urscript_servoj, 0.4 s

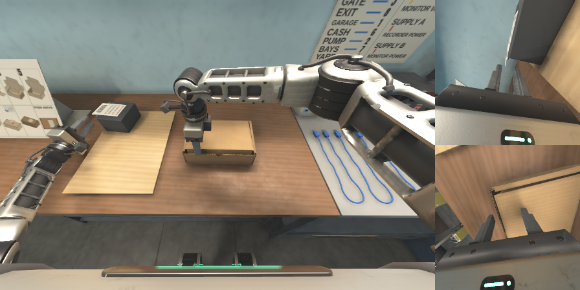R joints 85 2 -97 78 -92 82 -12, 427 62 102, -3 0 -100, 100 -3 -3, 57. L joints 8 40 6 58 -30 33 156, 555 519 82, 99 -12 0, 0 0 -100, 25. Torso joints 448. Base. Head 0 52. Camera 115 0 494, 62 0 -79, 0 -100 0
servoj([1.4789, 0.0297, -1.6925, 1.3542, -1.6071, 1.4315, -0.2119]) # right
rq_move(123) # right
servoj([0.1394, 0.7063, 0.0990, 1.0210, -0.5229, 0.5834, 2.7280]) # left
rq_move(197) # left
set_torso([0.448])
set_base([0.000, 0.000, 0.0000])
set_head([-0.0021, 0.9062])

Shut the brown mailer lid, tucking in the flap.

servoj([1.4495, 0.0176, -1.6947, 1.3041, -1.5861, 1.4319, -0.2526]) # right
set_base([0.000, 0.000, -0.0001])
